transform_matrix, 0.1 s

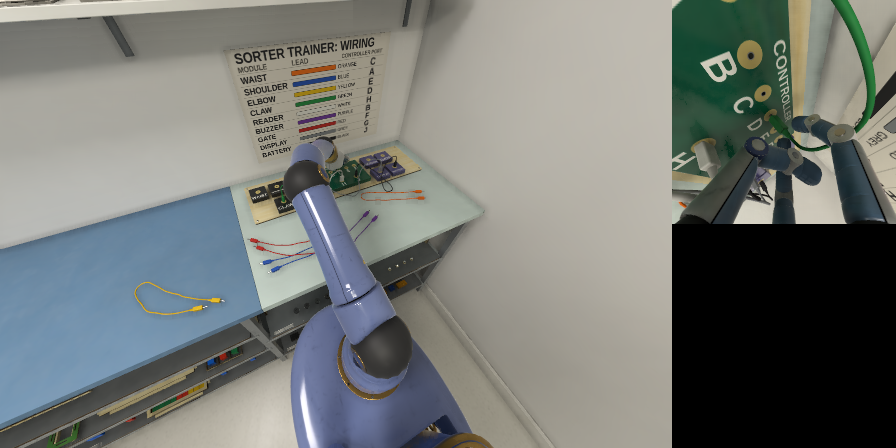R 757 -257 61, 51 -47 -72, 50 -52 69, 28, tips 0 28 102, 16 9 146, -16 9 146. Base. Camera 9 117 654, 57 -28 -77, -44 -90 0
matrix: 0.702 0.497 0.510 0.757 0.711 -0.524 -0.469 -0.257 0.034 0.692 -0.721 0.061; gripper: 0.028; thumb: 0.000 0.028 0.102; index: 0.016 0.009 0.146; middle: -0.016 0.009 0.146
base: 0.000 0.000 0.000

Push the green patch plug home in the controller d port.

matrix: 0.702 0.497 0.509 0.757 0.711 -0.524 -0.469 -0.257 0.034 0.692 -0.721 0.061; gripper: 0.009; index: 0.003 0.002 0.139; middle: -0.003 0.002 0.139
